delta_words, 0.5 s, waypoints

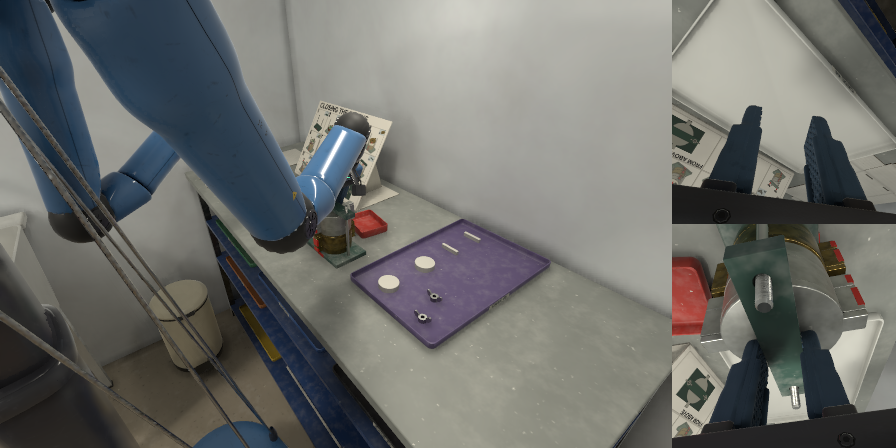R -33 428 815, -24 91 34, -82 0 -58, 28. L -289 391 904, 20 91 37, -93 6 36, 35. Base. Camera 580, -3 52 85, 100 6 0

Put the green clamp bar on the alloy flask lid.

R right 0 tipaway 0 open 15 L right 0 B500500500
